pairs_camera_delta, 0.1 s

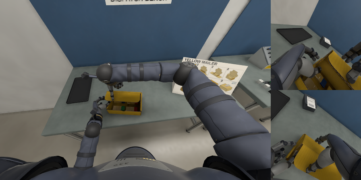R -129 12 564, -1 75 66, 4 -66 75, 93, tips 15 -7 124, 24 101 126, 7 101 126, -10 40 66, -21 39 59. L -192 68 616, 50 -38 78, 84 42 -34, 26, tips 14 -26 124, 24 -66 125, 6 -67 125, -10 -41 62, -21 -39 56. Base. Head 0 52. Camera 647, 0 -62 -78

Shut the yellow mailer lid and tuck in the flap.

R: position x=+0 y=+0 z=+1 rotation rx=+0.2 ry=+0.0 rz=+0.0 grip=-3 thumb thumb_x=+1 thumb_y=+2 thumb_z=+1 index index_x=+0 index_y=+0 index_z=+0 middle middle_x=+0 middle_y=+0 middle_z=+0 ring ring_x=+0 ring_y=+0 ring_z=+0 little little_x=+0 little_y=-1 little_z=+0 | L: position x=-1 y=+12 z=-9 grip=+1 thumb thumb_x=+0 thumb_y=+1 thumb_z=+0 index index_x=+0 index_y=+0 index_z=+0 middle middle_x=+0 middle_y=+0 middle_z=+0 ring ring_x=+0 ring_y=+2 ring_z=+3 little little_x=+0 little_y=+0 little_z=+2 | base forward=+0 left=+0 turn_left=+0.0
